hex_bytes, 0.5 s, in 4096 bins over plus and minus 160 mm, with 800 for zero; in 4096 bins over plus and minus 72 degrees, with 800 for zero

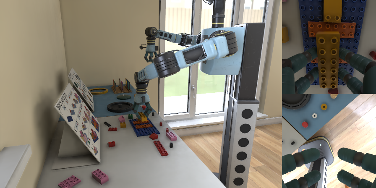R 72 195 1532, 0 100 0, 43 0 90, 22, tips 19 -19 109, 19 19 109, -19 20 109, -19 -20 109. L 1 441 1126, 1 100 -1, 96 -1 27, 25, tips 19 19 130, 19 -22 131, -19 -21 131, -19 20 131. Base. Camera 511, 0 27 96, 100 1 0

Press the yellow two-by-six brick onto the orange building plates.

7FD7FC7FE800800800CD680080080080080080080080080080080080082181194B80680280AE84800800800800800800800800800800800800800800800
